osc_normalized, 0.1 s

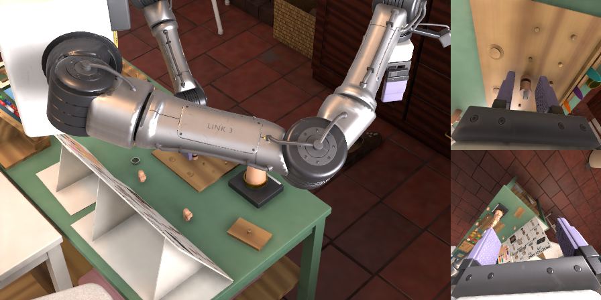R 590 -122 560, 0 0 -100, 0 -100 0, 94. L 243 282 38, -1 0 -100, 83 56 0, 36. Camera 157 -1083 1350, 9 71 -69, 99 -14 -2

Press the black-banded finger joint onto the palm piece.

[0.000, 0.000, 0.000, 0.000, 0.000, 0.000, -1.00, 0.001, -0.005, -0.003, 0.000, 0.000, 0.000, 0.23]
